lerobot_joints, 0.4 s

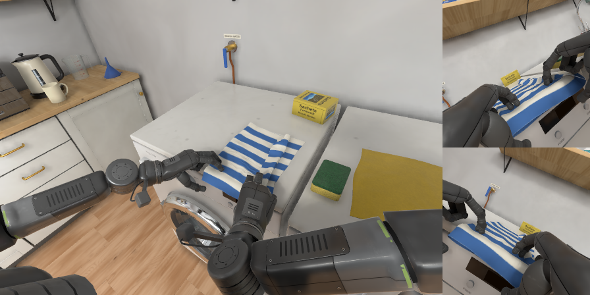R joints 103 -17 -115 104 -164 93 -50, 426 225 -8, 54 32 -78, 80 11 59, 61, tips 14 9 124, 24 84 126, 7 86 125, -10 40 66, -21 39 60. L joints 134 112 -139 121 130 -16 -51, 430 351 -9, 47 -41 -78, -76 27 -59, 61, tips 14 -10 124, 24 -85 125, 6 -86 125, -10 -40 66, -21 -39 60. Torso joints 182. Head 36 32. Camera 146 56 425, 59 50 -63, 58 -81 -9
{"right_j1.pos": 103.0, "right_j2.pos": -17.4, "right_j3.pos": -115.1, "right_j4.pos": 103.5, "right_j5.pos": -164.0, "right_j6.pos": 93.0, "right_j7.pos": -49.8, "right_grip.pos": 63, "right_thumb_x.pos": 14.4, "right_thumb_y.pos": 8.8, "right_thumb_z.pos": 124.0, "right_index_x.pos": 23.7, "right_index_y.pos": 83.7, "right_index_z.pos": 125.5, "right_middle_x.pos": 6.8, "right_middle_y.pos": 85.7, "right_middle_z.pos": 125.0, "right_ring_x.pos": -10.1, "right_ring_y.pos": 40.0, "right_ring_z.pos": 66.2, "right_little_x.pos": -21.5, "right_little_y.pos": 39.2, "right_little_z.pos": 59.9, "left_j1.pos": 133.9, "left_j2.pos": 112.2, "left_j3.pos": -139.3, "left_j4.pos": 121.1, "left_j5.pos": 129.9, "left_j6.pos": -16.5, "left_j7.pos": -51.4, "left_grip.pos": 63, "left_thumb_x.pos": 14.5, "left_thumb_y.pos": -9.5, "left_thumb_z.pos": 124.4, "left_index_x.pos": 23.9, "left_index_y.pos": -84.5, "left_index_z.pos": 125.0, "left_middle_x.pos": 6.2, "left_middle_y.pos": -85.7, "left_middle_z.pos": 125.1, "left_ring_x.pos": -9.8, "left_ring_y.pos": -40.1, "left_ring_z.pos": 66.2, "left_little_x.pos": -20.9, "left_little_y.pos": -39.4, "left_little_z.pos": 59.6, "t1.pos": 182.1, "pan.pos": 36.3, "tilt.pos": 31.7}

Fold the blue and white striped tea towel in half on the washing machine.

{"right_j1.pos": 103.4, "right_j2.pos": -16.1, "right_j3.pos": -115.3, "right_j4.pos": 102.7, "right_j5.pos": -164.1, "right_j6.pos": 90.8, "right_j7.pos": -50.1, "right_grip.pos": 62, "right_thumb_x.pos": 14.7, "right_thumb_y.pos": 8.7, "right_thumb_z.pos": 124.0, "right_index_x.pos": 23.7, "right_index_y.pos": 83.6, "right_index_z.pos": 125.5, "right_middle_x.pos": 6.5, "right_middle_y.pos": 83.6, "right_middle_z.pos": 125.2, "right_ring_x.pos": -10.2, "right_ring_y.pos": 40.0, "right_ring_z.pos": 66.3, "right_little_x.pos": -21.0, "right_little_y.pos": 38.5, "right_little_z.pos": 59.5, "left_j1.pos": 135.8, "left_j2.pos": 110.1, "left_j3.pos": -141.5, "left_j4.pos": 119.9, "left_j5.pos": 130.8, "left_j6.pos": -15.5, "left_j7.pos": -51.4, "left_grip.pos": 62, "left_thumb_x.pos": 14.4, "left_thumb_y.pos": -9.3, "left_thumb_z.pos": 124.3, "left_index_x.pos": 23.8, "left_index_y.pos": -84.1, "left_index_z.pos": 125.0, "left_middle_x.pos": 6.0, "left_middle_y.pos": -83.9, "left_middle_z.pos": 125.0, "left_ring_x.pos": -9.8, "left_ring_y.pos": -40.1, "left_ring_z.pos": 66.5, "left_little_x.pos": -21.5, "left_little_y.pos": -39.4, "left_little_z.pos": 59.8, "t1.pos": 181.8, "pan.pos": 36.2, "tilt.pos": 31.7}
